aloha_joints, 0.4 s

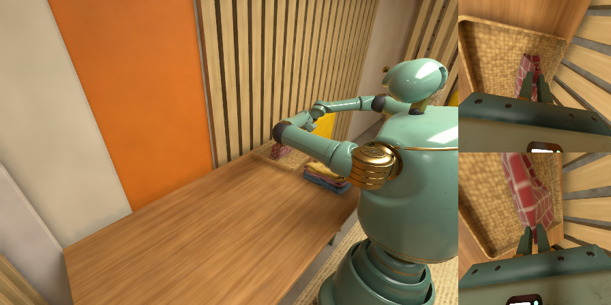R joints 102 30 -97 80 -125 65 -67, 692 -131 894, 49 20 -85, 83 21 52, 11. L joints 104 9 -100 78 -145 88 154, 652 19 893, 53 6 -85, 82 22 53, 11. Torso joints 231. Base. Camera -140 819 1477, 76 -42 -50, -51 -86 -6
[1.815, 0.158, -1.746, 1.367, -2.528, 1.540, 2.681, 0.10, 1.780, 0.523, -1.688, 1.397, -2.174, 1.134, -1.165, 0.10, 0.231, 0.000, 0.000, 0.000]

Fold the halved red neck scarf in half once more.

[1.797, 0.160, -1.726, 1.382, -2.469, 1.571, 2.658, 0.06, 1.793, 0.531, -1.711, 1.422, -2.132, 1.208, -1.198, 0.05, 0.231, 0.000, 0.000, 0.000]
